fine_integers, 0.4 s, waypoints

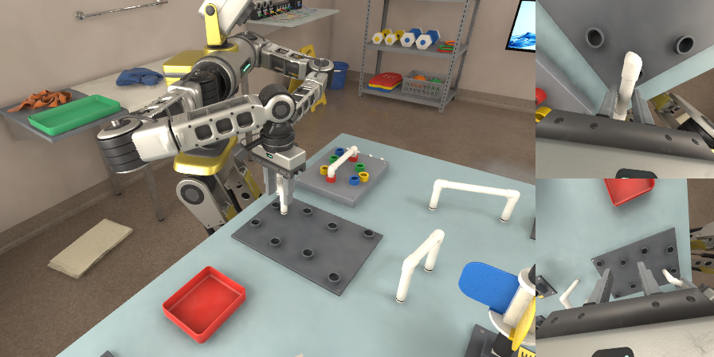R 285 -416 232, 0 -1 -100, -83 56 0, 44. L 238 -153 68, 0 0 -100, -95 -31 0, 26. Base. Camera 409 -1029 690, -20 81 -55, 98 21 -4
28462,-41626,23194,14672,-27711,40,4360,23804,-15323,6826,25443,-18367,50,2601,0,0,0

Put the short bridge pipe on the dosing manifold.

28462,-41628,23193,14673,-27711,39,4360,23838,-15356,7655,25443,-18370,48,1,-13,1,0
